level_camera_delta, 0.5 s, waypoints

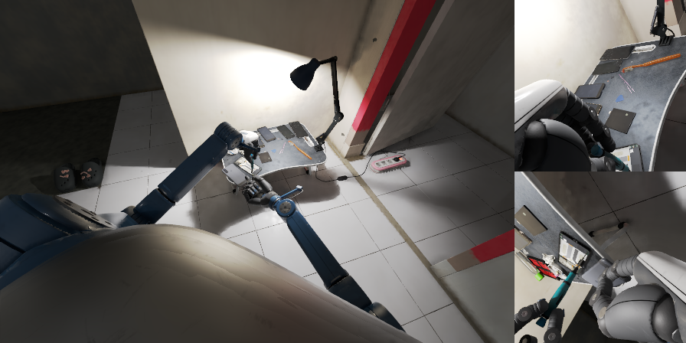R -44 752 625, -62 -38 69, -25 93 28, 0, tips 46 111 135, 41 156 173, 7 57 91, -14 54 83, -31 53 78. L -30 731 706, 6 100 4, -35 6 -94, 4, tips 22 -55 177, 34 -80 178, 9 -81 177, -14 -61 79, -32 -60 72. Camera 1115, 0 76 65, 100 0 0

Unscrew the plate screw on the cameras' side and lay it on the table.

R500500500t500501500i500500500m500500500r500500500l500500500 L502502499499438502496t502485495i498507497m500508497r500500500l501500500
